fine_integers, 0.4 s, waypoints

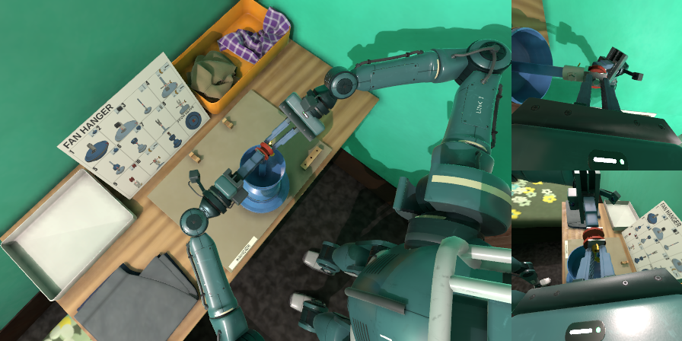R 407 -268 369, 50 71 -50, 86 -37 34, 12. L 427 -215 370, -39 -92 -1, -9 3 100, 18. Base. Camera 347 18 1059, 10 -28 -95, -94 -34 0
40729,-26822,36852,-19537,-15730,-13939,1170,42748,-21517,37038,15357,-3812,-2379,1776,0,0,0

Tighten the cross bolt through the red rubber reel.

40728,-26822,36859,-19538,-15730,-13941,0,42729,-21430,37075,16186,3316,-9201,1776,-10,-3,1
